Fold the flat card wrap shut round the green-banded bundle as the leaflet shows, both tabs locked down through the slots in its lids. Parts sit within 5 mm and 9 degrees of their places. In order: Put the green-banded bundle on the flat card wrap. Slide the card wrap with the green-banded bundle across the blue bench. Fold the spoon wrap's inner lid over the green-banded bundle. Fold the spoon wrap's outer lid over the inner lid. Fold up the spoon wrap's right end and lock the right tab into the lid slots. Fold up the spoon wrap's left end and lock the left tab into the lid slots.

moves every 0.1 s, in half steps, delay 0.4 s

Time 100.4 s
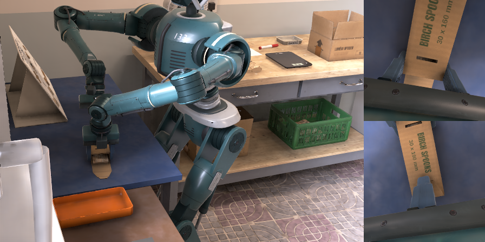C526 R440706640510591461403500474000e397631724 L446715614493596528596500526061e512631573

hold
R500502500503500500540 L500500500500500500517
R500504500506500502540
R499504502509500502540
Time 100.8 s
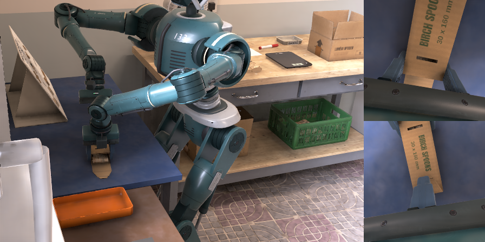C526 R440702641510591460403500475000e396629726 L446715614493596528596500526061e511631573

R499504502509500502540 L502500494498500499500
R499506502509500502540 L511494467486500495500
R500506503509500502540 L520488432471500493500
R500506503509500502540 L523484413464500492500
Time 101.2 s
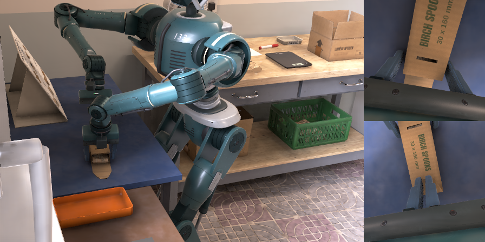C526 R440703641509592463403500475011e397629725 L446715614493596527596500526078e511631573

R500504503509500502540 L524486412465502491460
R499504502509500502535 L516496439476516495460
R499506502507500501500 L508504467489530498461e502492501
R499516502504500501500 L503508484498536499500e503500500
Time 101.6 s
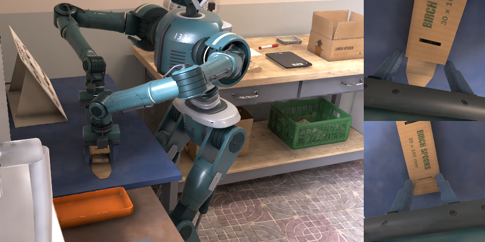C526 R440704641508595469403500475047e397628722 L448713605496599514596500526078e512627573

R500528500e502506489 L502508486500538500500
R501534498502500501500e502510486 L503508484500538500500
R501534498 L503508487500544500500
R501536498503500500500 L502504491500566500500
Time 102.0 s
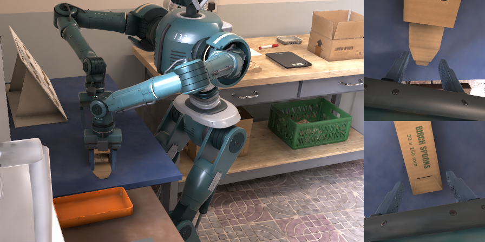C526 R439705642507596474403500475083e398628719 L452713594500600501599500513050e513623573

R500534500503500500468 L500502497500590500500
R500522500 L500502500500604500500e501504498
L502502501500608500500
L500500500500608500500
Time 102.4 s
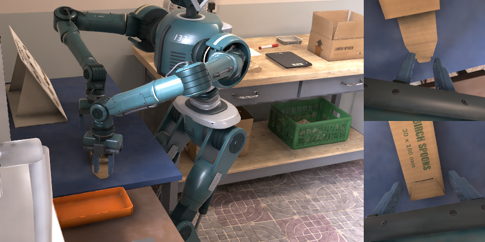C526 R440712642506597475403500475086e398630716 L452714591500600501598500482034e515625573

L500502500500600500500
L500510500507564504500
L501518498513526503500
R500500500500500500492 L501514496511504502500
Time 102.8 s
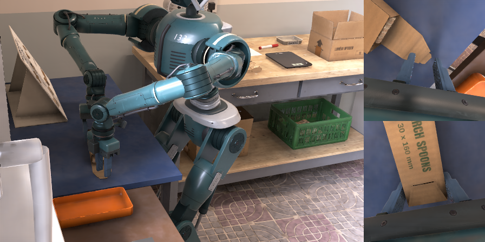C526 R440716642507597476403500475062e398633715 L453715589501600501560500420034e515626572

hold
R500500500
hold
hold
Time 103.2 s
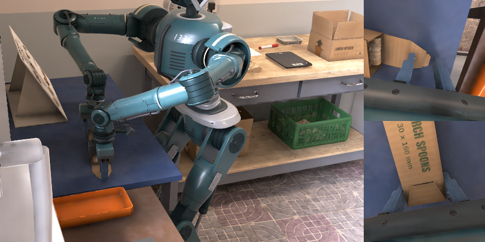C526 R440716642506597476403500475061e398633715 L452717588500600506526506404034e517630571

L500502500
hold
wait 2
L497504503500502500500
L496508507
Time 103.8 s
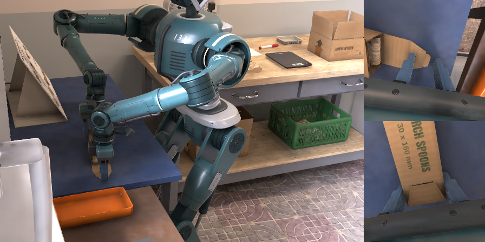C526 R440716642507597476403500475061e398633715 L452717588499600507527507404034e518631571

L495506514500502500500
L496502520
L495500517503502500500
L497494513504500501500
L496492510
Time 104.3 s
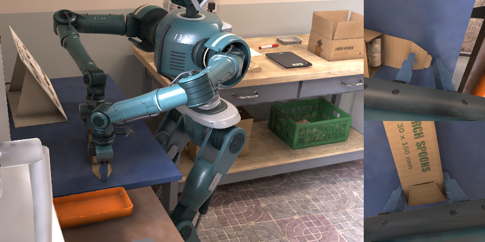C526 R440716642507597476403500475061e398633715 L452718589500600507526507404035e517631571

L498490509503500503492
L499496507496502499500
L498498509489502498489e481482510
L499502507481500494500
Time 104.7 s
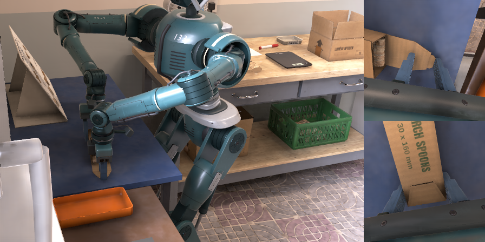C526 R440716642506597476403500475061e398633715 L451717590500600507526507404036e516631571

L498502509478500494494
L498504506474500493500
L499506504473502495500
L499506504481502497505
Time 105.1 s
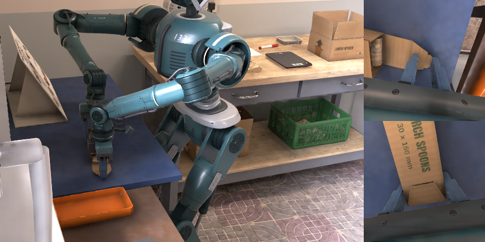C526 R439716642506597477403500475061e398633715 L452716590501600500525500403024e515629572

hold
hold
hold
hold
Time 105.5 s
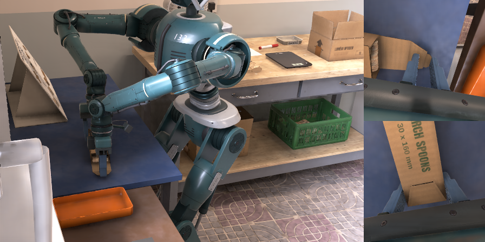C526 R440716642506597476403500475061e398633715 L451716589505598480525479405019e508625576

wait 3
L502502501
hold
L502502501501500498500
hold
hold
L499502504516500503516
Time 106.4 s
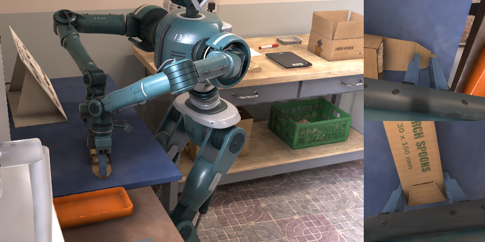C526 R440716642506597476403500475061e398633715 L451716590505598480525479405018e506625577

L499500504529500507500
L501500490535500509500
L504502477532500509500
L505508483520500504500
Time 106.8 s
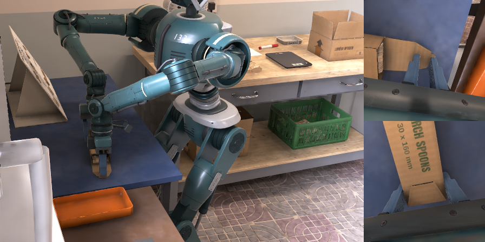C526 R440716642507597476403500474061e398633715 L451717591506598481524480405018e506625577

L501510496
L499508504
hold
hold
